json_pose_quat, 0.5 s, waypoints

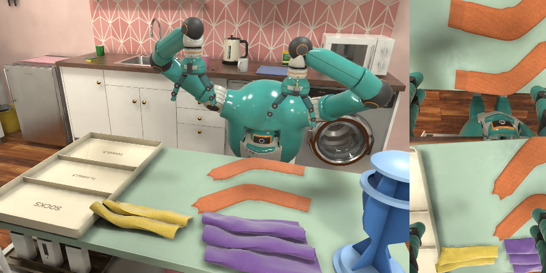R 453 -226 1096, 0 0 -100, -1 100 0, 126, tips 0 -75 146, 12 74 147, -12 74 147. L 423 114 1046, 0 0 -100, 0 -100 0, 126, tips 0 75 145, 12 -74 147, -12 -74 147. Base. Camera 1424 94 1408, -88 -25 -41, -28 96 1
{"right": {"position": [0.453, -0.226, 1.096], "rotation": [0.001, -0.005, 1.000, 0.001], "gripper": 0.126, "thumb": [0.000, -0.075, 0.146], "index": [0.012, 0.074, 0.147], "middle": [-0.012, 0.074, 0.147]}, "left": {"position": [0.423, 0.114, 1.046], "rotation": [0.000, 1.000, 0.000, 0.000], "gripper": 0.126, "thumb": [0.000, 0.075, 0.145], "index": [0.012, -0.074, 0.147], "middle": [-0.012, -0.074, 0.147]}, "base": [0.000, 0.000, 0.000]}

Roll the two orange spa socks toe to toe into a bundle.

{"right": {"position": [0.450, -0.189, 1.043], "rotation": [0.001, -0.127, 0.992, -0.001], "gripper": 0.109, "thumb": [0.000, -0.061, 0.148], "index": [0.012, 0.062, 0.149], "middle": [-0.012, 0.062, 0.149]}, "left": {"position": [0.384, 0.128, 1.005], "rotation": [-0.001, 1.000, -0.007, 0.000], "gripper": 0.113, "thumb": [0.000, 0.066, 0.147], "index": [0.012, -0.067, 0.148], "middle": [-0.012, -0.067, 0.148]}}
